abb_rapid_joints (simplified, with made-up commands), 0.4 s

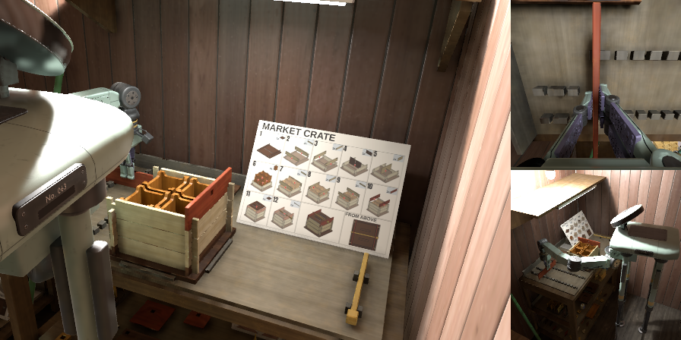R joints -56 108 89 84 73 93 70, 777 126 71, 0 1 -100, -99 15 0, 8. Torso joints 603. Base. Camera -379 -470 663, 90 15 -41, 19 -98 6
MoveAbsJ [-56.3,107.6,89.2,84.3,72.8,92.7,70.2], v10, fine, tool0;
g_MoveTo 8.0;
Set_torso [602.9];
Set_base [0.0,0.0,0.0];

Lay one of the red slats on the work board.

MoveAbsJ [-56.3,107.0,89.8,84.8,73.4,92.0,70.0], v30, fine, tool0;
g_MoveTo 0.0;
Set_base [-0.2,-0.1,0.0];
